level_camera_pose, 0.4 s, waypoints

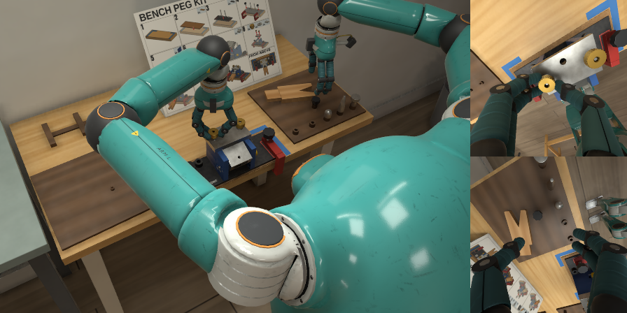R 250 792 979, 1 100 0, 17 0 -98, 76, tips 0 -47 146, 12 46 147, -12 46 147. L -27 803 779, 1 100 -1, 100 -1 -2, 16, tips 0 16 146, 12 -19 146, -12 -15 146. Base. Camera 934, 2 75 66, 100 -3 0
R562698495501600500517500402076t500500500i500500500m500500500 L493701445501600499600499498016t500500500i500500500m500500500 B500500500

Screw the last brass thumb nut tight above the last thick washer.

R562698495501600500517500402077 L492701445500600499564499423001t500487495i500511496m500508497
